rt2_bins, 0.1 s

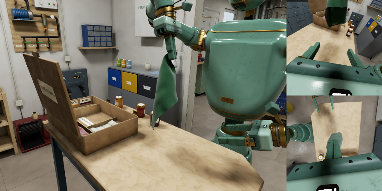R 538 -53 382, 2 28 -96, 98 18 8, 2. L 489 145 151, 16 -94 -31, -98 -17 1, 90. Base. Camera 1045 343 438, -65 -70 -30, -73 68 1

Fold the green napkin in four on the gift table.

0 128 128 130 124 128 135 255 128 127 129 126 128 126 47 128 128 128
